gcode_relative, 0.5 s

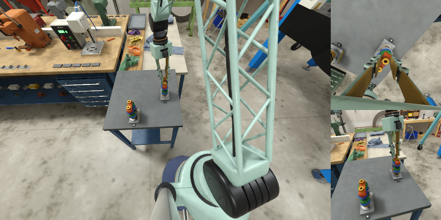R 701 181 199, -16 -8 -98, 45 -90 0, 34. Camera 48 206 793, 51 -3 -86, -5 -100 0

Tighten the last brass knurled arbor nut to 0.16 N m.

G91 G1 X-0.7 Y-0.7 Z-0.6 A2.0 B-4.4 C-0.1 S33.8
